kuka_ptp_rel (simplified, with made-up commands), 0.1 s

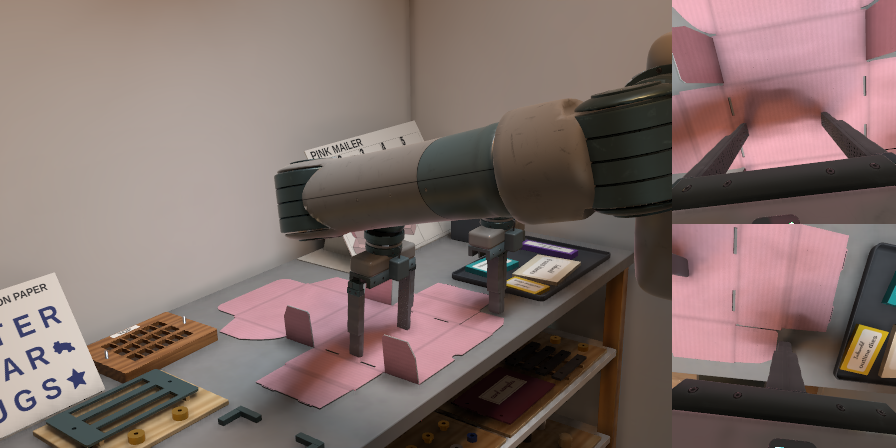R joints 77 48 -104 107 73 -72 61, 547 -280 19, 1 -3 -100, 4 -100 3, 0. L joints 75 6 -99 74 75 -75 74, 639 -47 15, 7 0 -100, 4 -100 0, 127. Torso joints 820. Base. Camera -240 964 646, 66 -69 -30, -73 -69 -4

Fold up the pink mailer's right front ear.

R: PTP_REL {A1 -0.05, A2 -0.20, A3 0.04, A4 0.06, A5 -0.07, A6 -0.07, A7 0.27}
L: GRIP(128.0)
